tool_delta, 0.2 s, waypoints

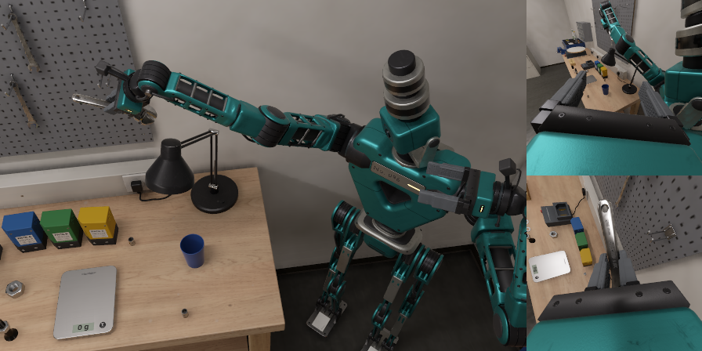R -381 795 906, -67 66 34, 8 -39 92, 21. L 346 775 635, -91 12 39, 41 19 89, 94. Camera 1346, 0 76 65, 100 0 0

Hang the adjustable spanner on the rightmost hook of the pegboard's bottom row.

R474520506484487516480 L500500500
